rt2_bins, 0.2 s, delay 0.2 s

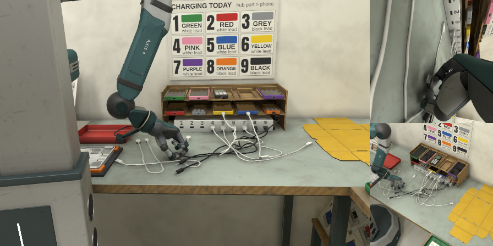R 86 -373 822, -43 -46 -78, 73 -69 0, 3, tips 18 35 105, 18 61 107, 6 43 67. Base. Camera -742 -263 1178, 95 -14 -29, -15 -99 -3

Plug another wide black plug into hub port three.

0 133 126 130 132 125 128 255 128 127 129 128 129 129 128 128 127 128 128 128
